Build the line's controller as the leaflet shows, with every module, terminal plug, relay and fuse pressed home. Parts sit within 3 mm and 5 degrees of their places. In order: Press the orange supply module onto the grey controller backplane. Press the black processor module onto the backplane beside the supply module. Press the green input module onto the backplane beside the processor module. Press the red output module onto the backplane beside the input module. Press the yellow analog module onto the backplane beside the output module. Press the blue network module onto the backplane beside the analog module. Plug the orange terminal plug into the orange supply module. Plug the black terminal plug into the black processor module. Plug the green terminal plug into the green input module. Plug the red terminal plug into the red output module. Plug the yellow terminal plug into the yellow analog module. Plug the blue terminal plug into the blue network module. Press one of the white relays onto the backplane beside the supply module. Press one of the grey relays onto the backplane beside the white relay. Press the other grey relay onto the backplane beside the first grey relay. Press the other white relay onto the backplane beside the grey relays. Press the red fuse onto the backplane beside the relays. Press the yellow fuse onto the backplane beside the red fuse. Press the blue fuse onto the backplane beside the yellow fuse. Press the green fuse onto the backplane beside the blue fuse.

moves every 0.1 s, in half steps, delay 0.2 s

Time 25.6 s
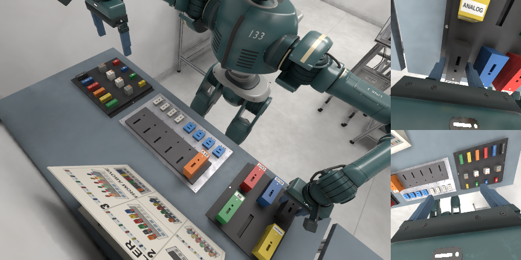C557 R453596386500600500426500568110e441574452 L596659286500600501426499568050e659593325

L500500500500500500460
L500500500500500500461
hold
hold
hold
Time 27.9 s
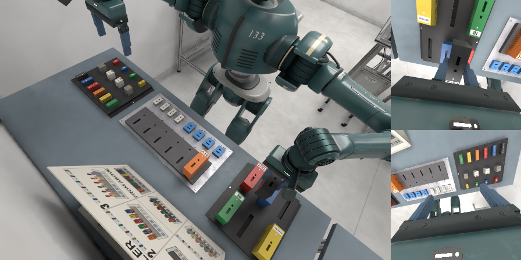C557 R453596386500600500426500568110e441574452 L570634299500600501426500568034e643590312

L419500542e425486469
L418500540
L418500538
L418500540
L418500540
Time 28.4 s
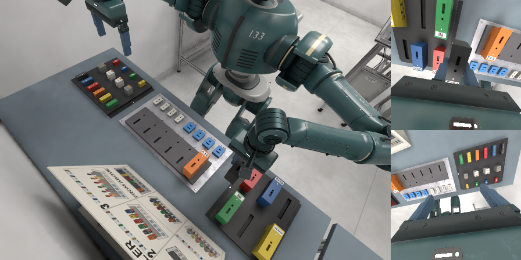C557 R453596386500600500426500568110e441574452 L549635310500600501426499568034e623587303

L419498542e410486494
L419498542
L418498540
L420502539
L429520534
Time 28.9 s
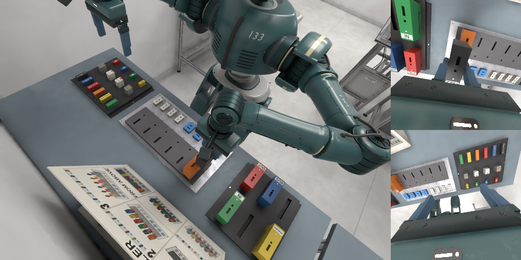C557 R453596386500600500426500568110e441575452 L527635321500600501426499568034e599584300

L442540528
L467558516
L489562505
L500556500
L500542500
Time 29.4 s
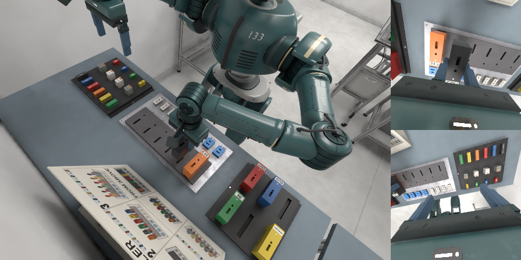C557 R453596386500600500426500568110e441574452 L510642329500600501426499568034e581587303

L500528500
L500518500
hold
hold
hold
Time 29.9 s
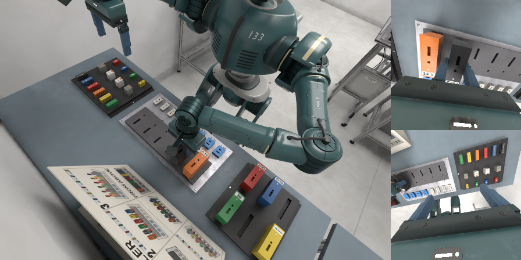C557 R453596386500600500426500568110e441574452 L510653329500600501426499568034e580593302

L503502501
L503506501
L503508501
L500508500
L500506500
L498506501
